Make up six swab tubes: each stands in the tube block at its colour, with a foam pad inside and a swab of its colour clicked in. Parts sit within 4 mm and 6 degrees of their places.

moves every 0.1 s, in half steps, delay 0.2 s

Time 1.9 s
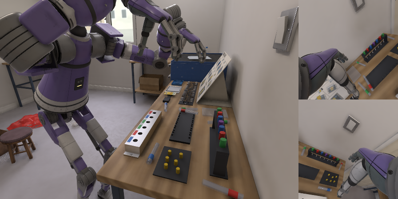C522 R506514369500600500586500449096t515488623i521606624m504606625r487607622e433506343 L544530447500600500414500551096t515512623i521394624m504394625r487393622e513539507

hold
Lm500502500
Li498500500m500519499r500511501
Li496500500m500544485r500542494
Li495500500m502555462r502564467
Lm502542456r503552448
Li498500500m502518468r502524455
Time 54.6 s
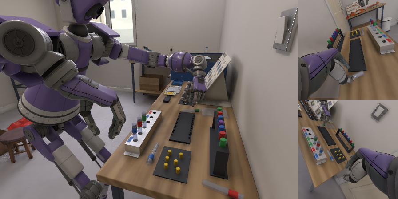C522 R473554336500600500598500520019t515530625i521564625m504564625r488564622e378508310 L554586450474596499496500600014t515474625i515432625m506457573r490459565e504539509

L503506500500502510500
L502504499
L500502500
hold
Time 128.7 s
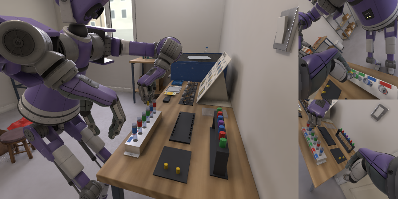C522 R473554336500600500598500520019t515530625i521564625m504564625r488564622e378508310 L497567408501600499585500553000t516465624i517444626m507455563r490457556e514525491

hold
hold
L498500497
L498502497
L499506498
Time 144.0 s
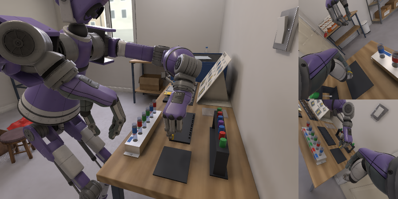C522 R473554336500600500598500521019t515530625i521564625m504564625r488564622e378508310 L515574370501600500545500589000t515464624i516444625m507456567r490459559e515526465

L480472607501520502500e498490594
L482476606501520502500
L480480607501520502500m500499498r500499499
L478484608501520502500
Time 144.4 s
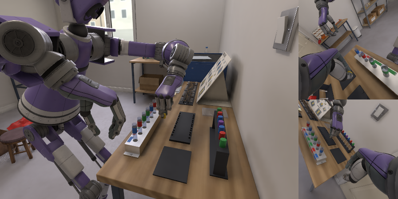C522 R473554336500600500598500521019t515530625i521564625m504564625r488564622e378508310 L511568393501600499557500582000t515464624i516444625m507456564r490458557e515524486

L479488610501520502500
L482490606501520502500e470490582
L483494598501518502500
L485500579501514502500
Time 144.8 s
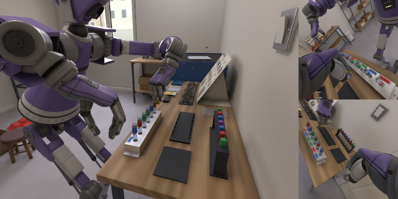C522 R473554336500600500598500521019t515530625i521564625m504564625r488564622e378508310 L506565416501600499569500573000t515464624i516444625m507455562r490457556e509523505

L492512547
L498520518501504502500
L501514502
L500506500503500500500
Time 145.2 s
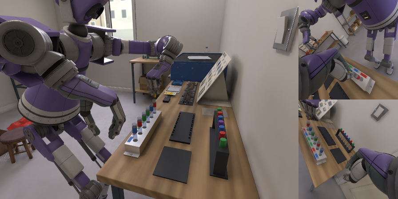C522 R473554336500600500598500520019t515530625i521564625m504564625r488564622e378508310 L504566430501600499574500567000t515464624i516444625m507455562r490457556e504524514

hold
L500500500
hold
L499500498
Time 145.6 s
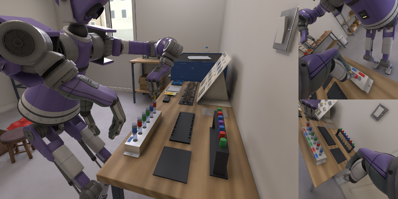C522 R473554336500600500598500521019t515530625i521564625m504564625r488564622e378508310 L504567430500600500574500567000t515464624i516444625m507455562r490457556e505524514

L496500498
L496502501
L498506501
L500506500
L500504500
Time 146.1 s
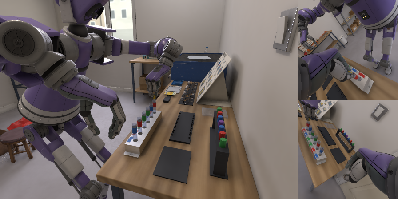C522 R473554336500600500598500521019t515530625i521564625m504564625r488564622e378508310 L503567430500600500574500567000t515464624i516444625m507455562r490457556e504524514

L500502500
L500504500
hold
L500504500t503487496
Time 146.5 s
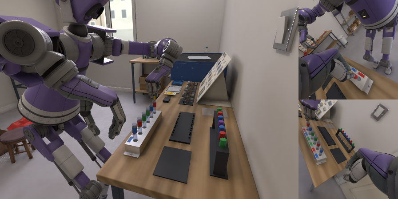C522 R473554336500600500598500521019t515530625i521564625m504564625r488564622e378508310 L503568430500600500574500567000t515464624i516444625m507455562r490457556e504525514

L500506500
L500508500
L500506500
hold
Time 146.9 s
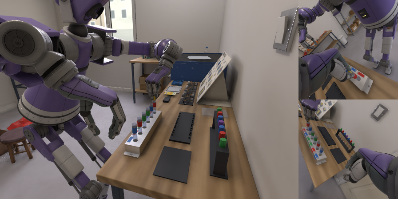C522 R473554336500600500598500521019t515530625i521564625m504564625r488564622e378508310 L503570430500600500574500567000t516464624i516444625m507455562r490457556e504525514

hold
hold
L500500500498498501500t501493498i501506498
L500500500498496501500t499500500i500501500
L500500500500494500500t500501500i500499500
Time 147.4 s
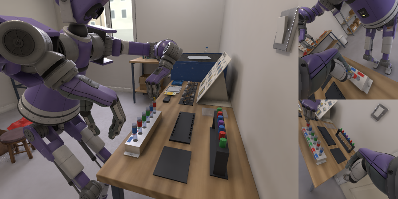C522 R473554336500600500598500521019t515530625i521564625m504564625r488564622e378508310 L503570430500600499574500567000t516465624i516444625m507455562r490457556e504526514

L500500500500494500500t500502500i500499500
L500500500500494500500t501502500i500498500
L502498499500494500500t500502500i499497500
L505484494500494500500t500507500i499491500m500501504r500501504
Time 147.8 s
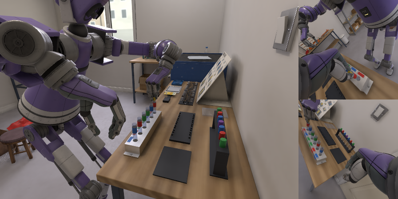C522 R473554336500600500598500521019t515530625i521564625m504564625r488564622e378508310 L503570430500600499571501570003t516467625i516442626m507455562r490457556e504526515

L514472485500490500500t499506500r500502506
L534470459500480500500m499501508r500502508e519482472
L556478434500470500500m499500505
L567484421500466500500r500500504
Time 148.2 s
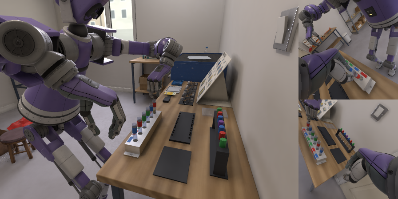C522 R473554336500600500598500521019t515530625i521564625m504564625r488564622e378508310 L507565426500600499564501577013t515473625i515434626m507456567r490459562e506523512

L570486419500464500500m500500502r500500502
L572488418499462498500m500500502
L573490417499462498500m500500502e524486429
L572494415499462498500m500500502e521482426
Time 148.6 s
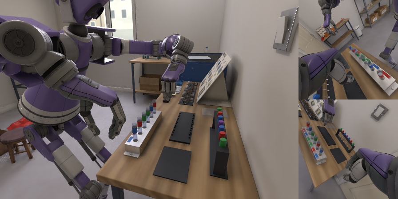C522 R473554336500600500598500521019t515530625i521564625m504564625r488564622e378508310 L522562409499600500542500591014t515474625i515433626m506457571r490460566e512522498

L571494416500462497500m500500502
L567496418500464497500m500500502
L571496416499462498500
L571498416499464498500
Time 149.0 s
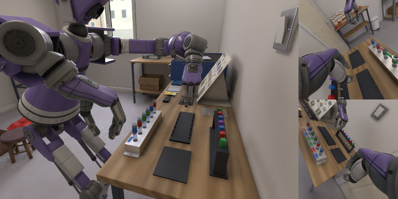C522 R473554336500600500598500521019t515530625i521564625m504564625r488564622e378508310 L537561390499600500516500599014t515474625i515433626m506457573r490460566e516519481

L569500417499464498500
L561502427499468498500e492486413
L552506439499472498500
L536510460500480497500
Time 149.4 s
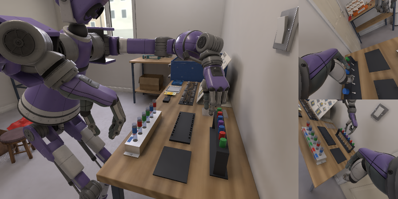C522 R473554336500600500598500520019t515530625i521564625m504564625r488564622e378508310 L552561373499600500490500599014t515474625i515433626m506457574r490460566e516517461

L520512476500488497500
L510508490499494496500
L503504498499498498500
hold
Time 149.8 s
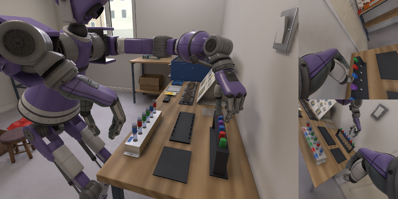C522 R473554336500600500598500521019t515530625i521564625m504564625r488564622e378508310 L557563367500600500480500598014t515474625i515433626m506457574r490460566e514517453

hold
L500514500
L500528500
L501538502
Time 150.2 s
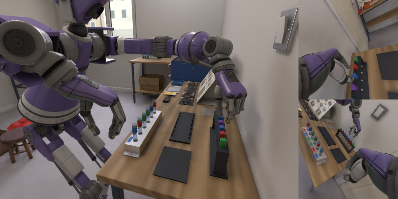C522 R473554336500600500598500521019t515530625i521564625m504564625r488564622e378508310 L557564368500600500480500598014t515474625i515433626m506457574r490460566e514518453

L501538502
L501532502
L500520500
hold
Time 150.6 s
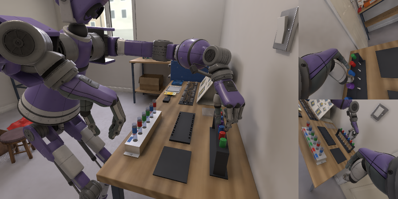C522 R473554336500600500598500521019t515530625i521564625m504564625r488564622e378508310 L557571368500600500480500598014t515474625i515433626m506457574r490460566e514522453

hold
hold
L498502501500496500500t500494500i500507500
L497504500
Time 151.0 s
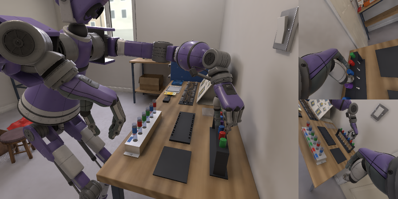C522 R473554336500600500598500521019t515530625i521564625m504564625r488564622e378508310 L557572368500600500480500598014t515474625i515433626m506457574r490460566e514522453

Lt500494500i501507500
L499500498500498500500t500495500i501507500
L500500500t500497499i501505499
L500498500t501490497i502511496m500500498r500500499
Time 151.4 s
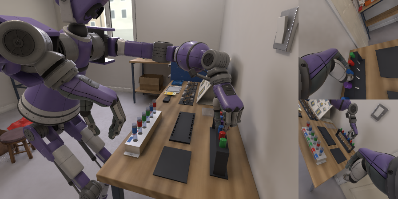C522 R473554336500600500598500521019t515530625i521564625m504564625r488564622e378508310 L557573368500600500477500597005t515469625i516439627m506457574r490460566e514523454

L500482500t502484494i503516493m500500497r500500497
L500460500t502482494i503517493m500500497
L498440501t502482494i502518494m500500497r500500497e504464502
L498428501m500500497r500500497e502456503
